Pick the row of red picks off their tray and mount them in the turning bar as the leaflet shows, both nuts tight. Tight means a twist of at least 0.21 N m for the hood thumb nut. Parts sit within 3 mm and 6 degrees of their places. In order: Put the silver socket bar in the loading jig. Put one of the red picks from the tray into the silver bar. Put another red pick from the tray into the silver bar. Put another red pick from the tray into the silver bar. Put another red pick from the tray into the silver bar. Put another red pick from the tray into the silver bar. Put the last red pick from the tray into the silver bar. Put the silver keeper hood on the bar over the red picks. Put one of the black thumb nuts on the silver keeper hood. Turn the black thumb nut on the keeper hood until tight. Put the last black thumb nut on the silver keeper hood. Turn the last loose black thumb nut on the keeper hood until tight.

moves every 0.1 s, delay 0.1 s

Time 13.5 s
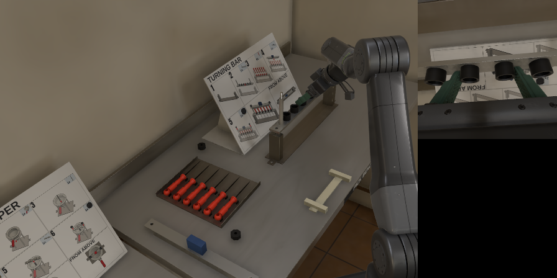C536 R565708582449576540438500421083e587620475

R500507499
R500503499
hold
hold
R499501499500500500514
hold
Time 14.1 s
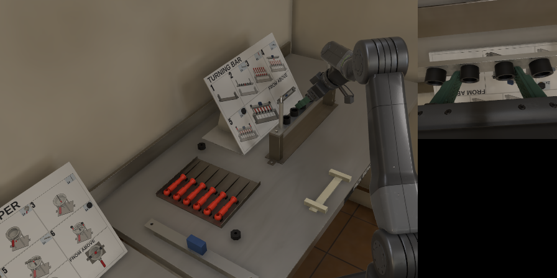C536 R565712582449576540438500421083e587621477

hold
hold
R505493495
R513481489
R512476480497502500500
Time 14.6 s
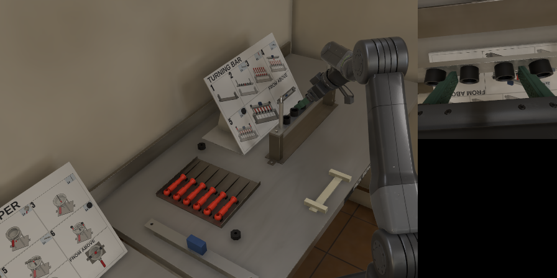C536 R566711582449576540438500421097e587621476

R501482470491505500500
R490491465487508500500
R485497465485509499500
R483500464484509499460
R483501464485510498460
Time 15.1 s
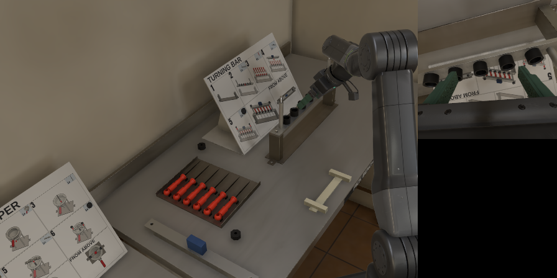C536 R565704566453582532430487430097e585612465

R482501463486511497460
R481500462486511496460
R482500461486512495460
R482500461487513495468
R481500461489513494500
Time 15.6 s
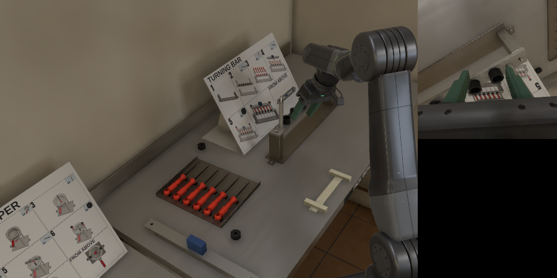C536 R556705546464592517416476452057e579606454

R480500460490513493500
R479501461491514492500
R479502462493514492500
R476504463494515492500
R473508465496515491500
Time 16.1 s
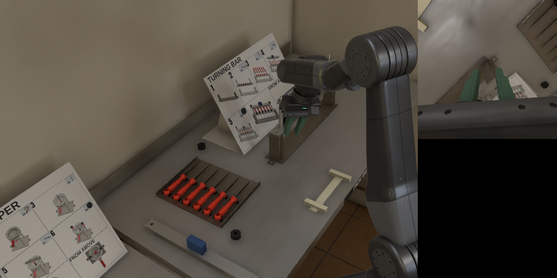C536 R545705524480598508404482480025e573601441

R470512469498515491500
R468514472499516491500
R467516473500516491500
R465516473503516492500
R465516474505516493500
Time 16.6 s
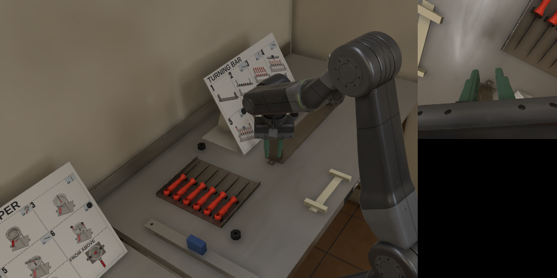C536 R528712507500600507400500510025e563601435

R464517474506516494500
R464517475508515495500
R463517475510515496500
R463516475511515497500
R464516475512514498500
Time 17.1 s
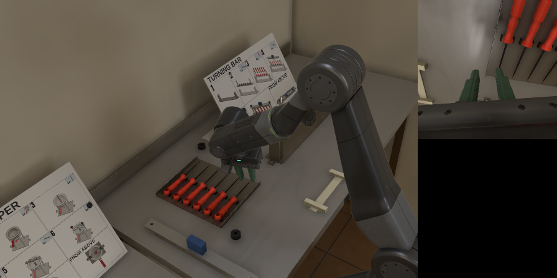C536 R508722493516597519408507539025e547605431

R468514478511512499500
R473512481509510500500
R482507487506507500500
R493503494503503500500
hold
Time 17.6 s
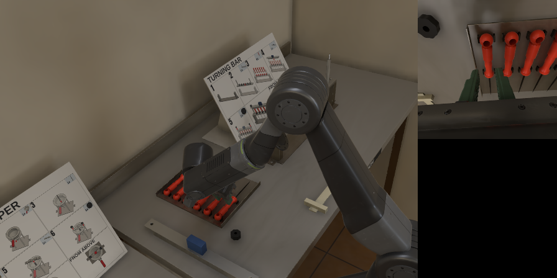C536 R491729482524592532419501558025e532612426

hold
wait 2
R501499500
R502499501
hold
R501499500
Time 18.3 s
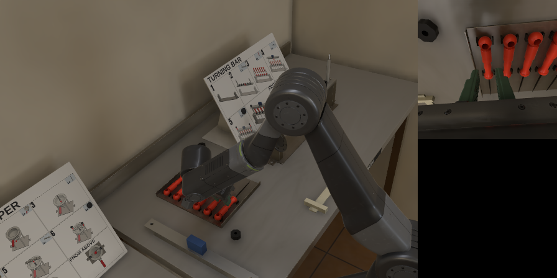C536 R491729482524591533419500559025e532612426

hold
hold
R501508500
R500516500
R501517500
R501513499
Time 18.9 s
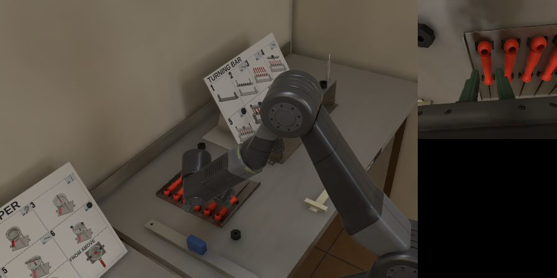C536 R491734482524591532419500559025e530614427

R502512499
R501511499
R501506500
hold
hold
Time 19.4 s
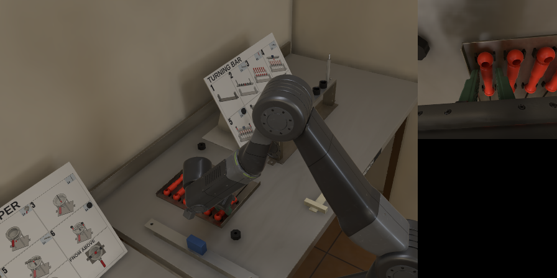C536 R491739482524591533419500559025e527617428

R501499499500500500485
hold
hold
hold
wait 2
R501498500500500501493
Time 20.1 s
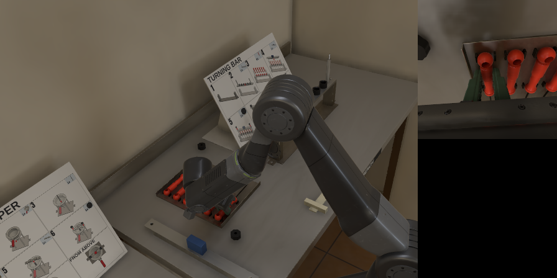C536 R491739482524591533419500559016e527617428

R501490500
R502481501
R506477504500502502500
R510478508500504504500
R513482510499504505500
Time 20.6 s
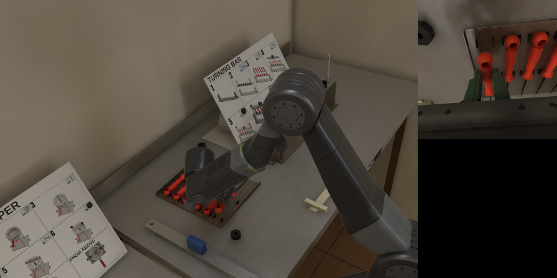C536 R493731483522592532420498560016e531613427

R512487509499504505500
R508493506500502503500
hold
hold
hold
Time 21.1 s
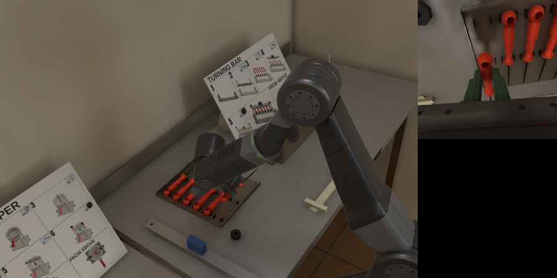C536 R496727486518594530423494564016e538609428

R511490509499504505500
R522480518499507511500
R530473524498509514500
R531471526498510514500
R532470527499510513500
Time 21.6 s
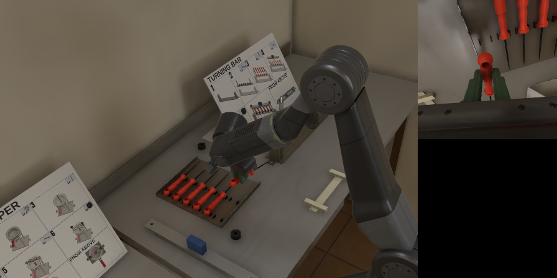C536 R506718495505596526432484572016e550604429

R532470527499511514500
R533470527498511514500
R533470527498510514500
R532470528499510514500
R532471529499511514500
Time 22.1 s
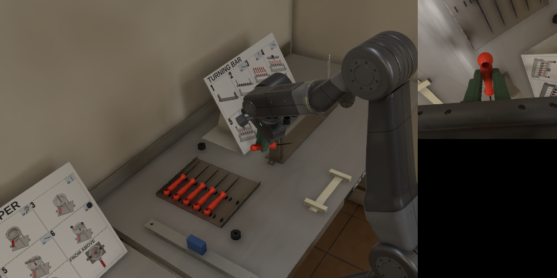C536 R523702511484596524454472584016e569598427

R532471530498511514500
R532473532498510515500
R531475534499510515500
R531477534498511514500
R530479535498511514500
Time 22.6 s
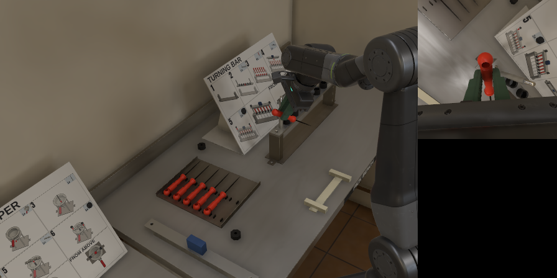C536 R541687529462589525482466592016e579596430

R529481537499511515500
R529483538499511515500
R529484540498510515500
R528486541498510515500
R527488542499511515500
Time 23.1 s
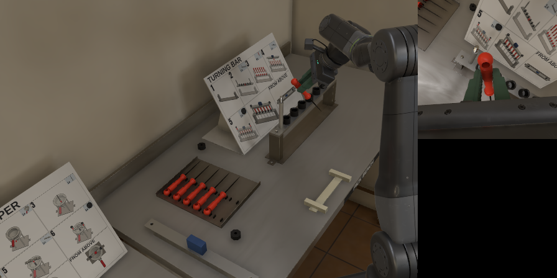C536 R556677551444577531510469595016e585600442

R527490543499511515500
R527491544499511515500
R527492546499511515500
R526493546499511515500
R526495547499511515500
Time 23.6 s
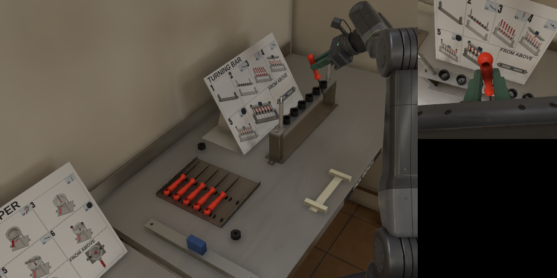C536 R571673576432561542537480591016e593609461

R525497547499511515500
R525497546499511515500
R524497544499510514500
R519497537499508511500
R514497527499507509500
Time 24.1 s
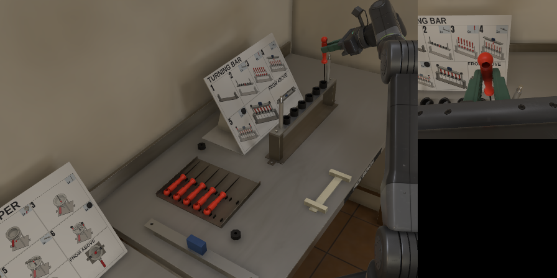C536 R585671602427543553557496582016e603625480

R506497514
hold
R499499499
hold
hold
hold
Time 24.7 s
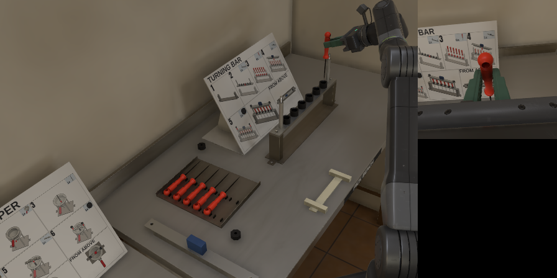C536 R588671608427539556561500579016e605632485

R498499498
R497499497
hold
hold
hold
R499505499
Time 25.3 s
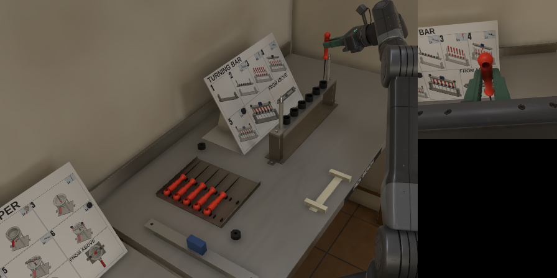C536 R587671608427539556561500579016e605631485

R499510499
R499512499
R499511499
R499511499
R499510498
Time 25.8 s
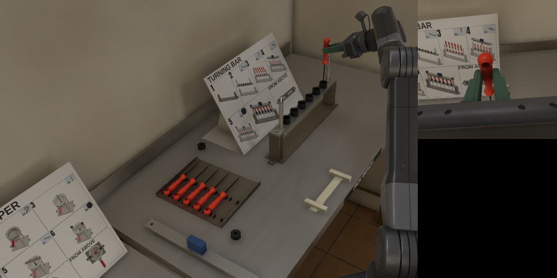C536 R587677608427539556561500579016e605632485

R499506498
hold
hold
hold
R499513499
R499528499
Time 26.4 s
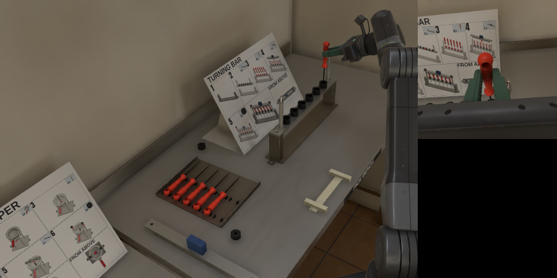C536 R587680608427539556561500579016e606633486

R499533499
R499529499
R499522499
R500518499
R500515498
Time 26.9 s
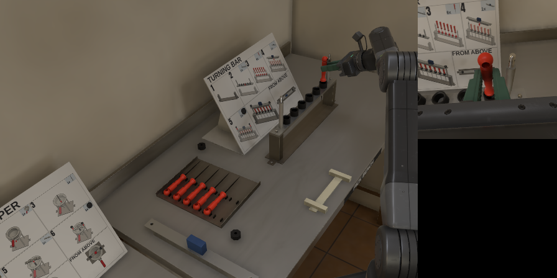C536 R586695608427539556561500579016e606637489

R499515498
R499508499
R499502499
R499500499500500500500
hold
R499500499500500500515
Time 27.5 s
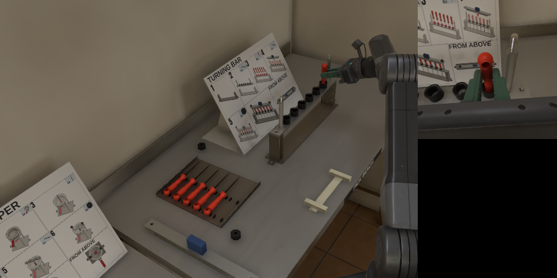C536 R587701608427539556561500579016e607640491

R499500499500500500509
hold
hold
hold
hold
R501497497
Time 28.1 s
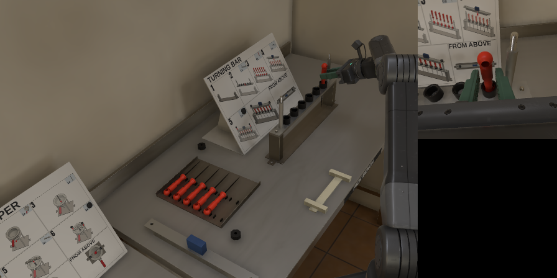C536 R587701608427539556561500579025e607640491

R509491490500500499500
R517481484500499498500
R513465487501497494500
R504454494501495490500
R495451494502494487500
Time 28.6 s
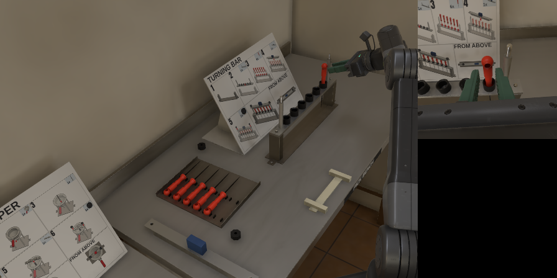C536 R592690603428543554559496581025e609634486

R489455488502493486500
R479464478502493486500
R471474469502493485500
R466482464502493485500
R465488463502493485500
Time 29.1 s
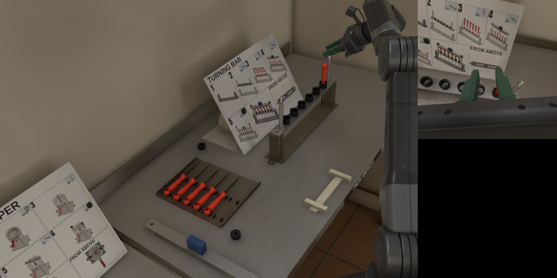C536 R582671592435560548544478587025e600621476

R464493463501493486500
R463495462501493487500
R463498462501494488500
R464499462501494488500
R464500462501494488500
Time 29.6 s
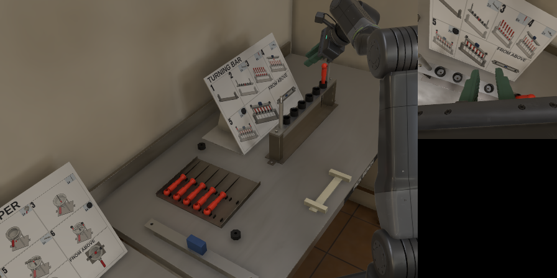C536 R563668572447573543526466590025e588607457

R464500462501494488500
R464500462501494488500
R464500462501495488500
R464500462502495488500
R464500462502494488500
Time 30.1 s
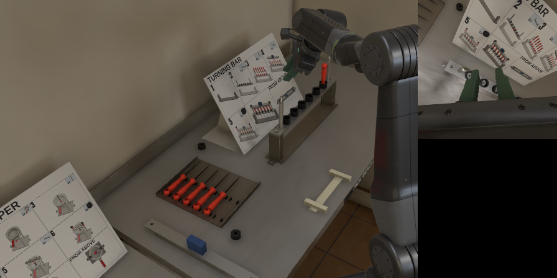C536 R543668551460583540507460591025e580599439

R465501463501494489500
R465500463501494489500
R465499462501494488500
R465500462501494488500
R465500463501494489500
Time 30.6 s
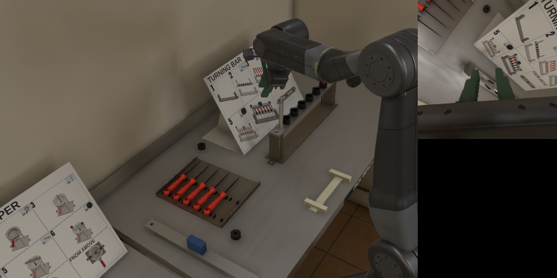C536 R523669530476589539487457589025e575596426

R466501463501494489500
R466501462501494488500
R465501463501494488500
R465504464502494488500
R466508464502494487500
